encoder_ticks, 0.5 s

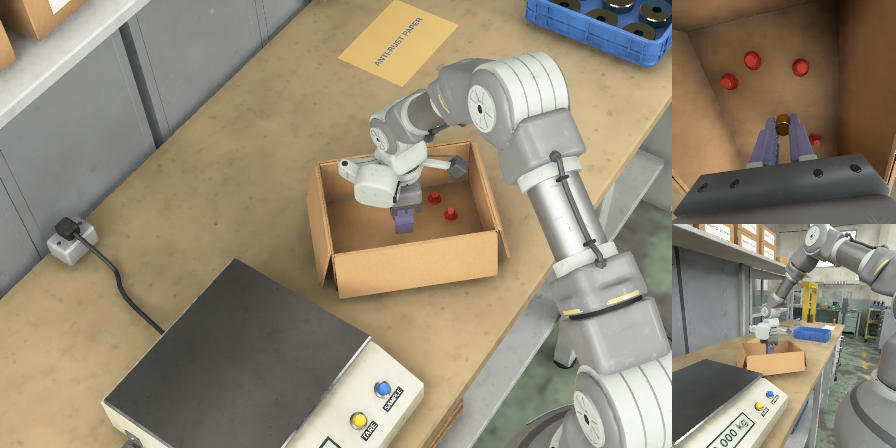R joints -9 56 12 88 -16 38 -60, 558 163 46, 0 0 -100, -100 3 0, 18. Torso joints 205. Camera -464 341 1389, 61 -4 -79, -16 -98 -7
1940,2686,2179,3046,1869,2479,1367,18,205

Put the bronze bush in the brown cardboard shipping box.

1936,2718,2172,3036,1862,2452,1371,0,205
